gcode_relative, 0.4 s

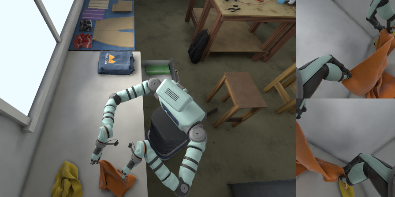R 707 -2 957, 30 16 -94, 83 44 34, 1, tips 12 28 105, 18 41 105, 3 42 106. L 609 152 962, 44 17 -88, -82 -31 -48, 0, tips 10 -41 104, 17 -36 103, 3 -45 107. Base. Camera 589 262 1932, -35 -41 -85, -82 57 6

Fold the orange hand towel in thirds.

T1 G91 G1 X-13.0 Y-15.5 Z39.4 A1.4 B-2.9 C-3.2 S0.0
T2 G91 G1 X-2.0 Y-5.9 Z37.7 A0.8 B-1.9 C-2.3 S0.0
